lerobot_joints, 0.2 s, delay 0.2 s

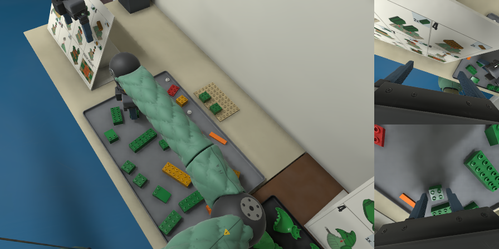R joints 67 9 -84 95 -113 94 -60, 664 208 812, 0 0 -100, -59 -81 0, 46. L joints 67 73 -63 114 85 -97 40, 671 465 996, 0 0 -100, 0 -100 0, 110. Torso joints 664. Camera 383 -284 1594, 41 35 -84, 71 -70 5
{"right_j1.pos": 66.9, "right_j2.pos": 8.8, "right_j3.pos": -83.7, "right_j4.pos": 94.9, "right_j5.pos": -113.1, "right_j6.pos": 93.9, "right_j7.pos": -59.8, "right_grip.pos": 42, "left_j1.pos": 67.3, "left_j2.pos": 72.6, "left_j3.pos": -63.5, "left_j4.pos": 114.1, "left_j5.pos": 85.5, "left_j6.pos": -96.9, "left_j7.pos": 39.7, "left_grip.pos": 100, "t1.pos": 664.0}

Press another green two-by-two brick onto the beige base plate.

{"right_j1.pos": 66.5, "right_j2.pos": 8.8, "right_j3.pos": -84.2, "right_j4.pos": 94.6, "right_j5.pos": -113.6, "right_j6.pos": 93.3, "right_j7.pos": -59.9, "right_grip.pos": 42, "left_j1.pos": 67.3, "left_j2.pos": 72.6, "left_j3.pos": -63.5, "left_j4.pos": 114.1, "left_j5.pos": 85.5, "left_j6.pos": -96.9, "left_j7.pos": 39.7, "left_grip.pos": 100, "t1.pos": 664.1}
